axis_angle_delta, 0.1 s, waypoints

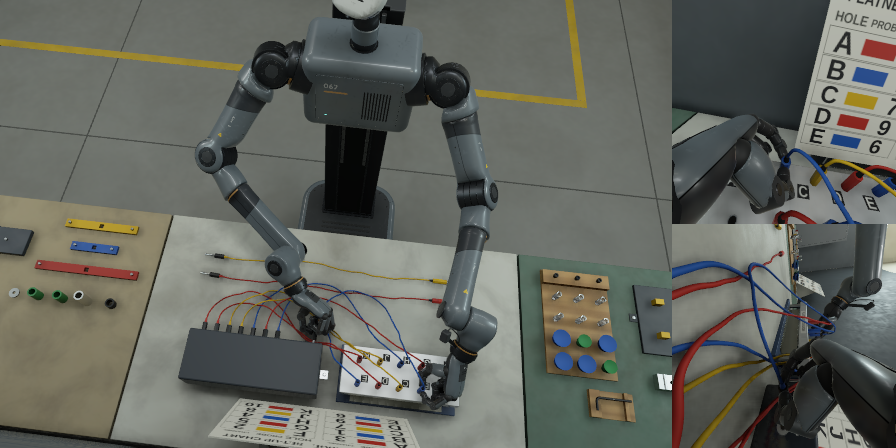R 647 -37 40, 75 1 -66, 12 98 15, 1, tips 16 33 107, 25 56 109, 6 45 64, -14 43 57. L 765 242 110, 19 -67 -72, -92 -37 11, 2, tips 17 -33 107, 25 -57 109, 6 -45 64, -13 -42 57. Base. Camera 965 23 1394, -44 -3 -90, -12 99 3

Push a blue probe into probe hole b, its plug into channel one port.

right position: 0.7 0.0 -0.1; rotation: -0.18 -0.98 -0.09 0.3; gripper: 0.0; thumb: 0.4 1.9 -0.9; index: -0.1 -1.8 -1.2; middle: 0.0 0.0 0.0; ring: 0.0 0.0 0.0
left position: 0.2 0.0 -0.6; rotation: -0.79 0.60 0.10 0.6; gripper: 0.0; thumb: 0.4 -2.0 -1.0; index: -0.1 1.9 -1.3; middle: 0.0 0.0 0.0; ring: 0.0 0.0 0.0
base: 0.0 0.0 0.0
